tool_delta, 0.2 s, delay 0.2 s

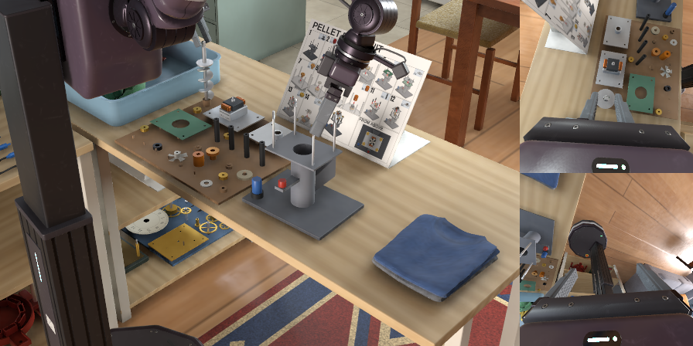R 103 704 1250, -40 92 -7, -20 -16 -97, 110. L -180 933 2120, 38 87 -33, -65 0 -76, 30. Base. Camera 1914, -1 55 84, 100 1 0

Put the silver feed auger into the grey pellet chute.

R501500500500500500500 L500499502501500501470 B500500500
